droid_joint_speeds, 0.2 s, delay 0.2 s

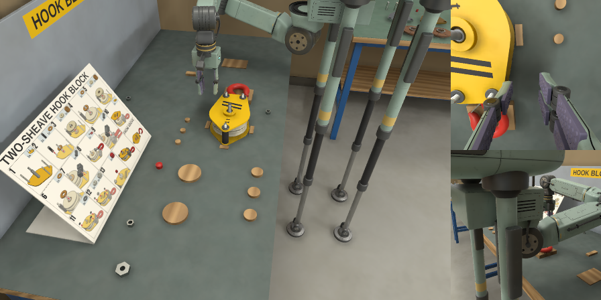R joints 19 102 -73 116 -71 99 14, 536 272 947, -1 0 -100, 100 -6 -1, 37. Torso joints 618. Base. Camera 300 1260 1603, 13 -72 -68, -99 -17 0

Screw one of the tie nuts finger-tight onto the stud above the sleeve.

[-0.07, 0.16, -0.34, -0.68, -0.02, -0.17, -0.55, 0.70, -0.008, 0.000, 0.000, 0.00]
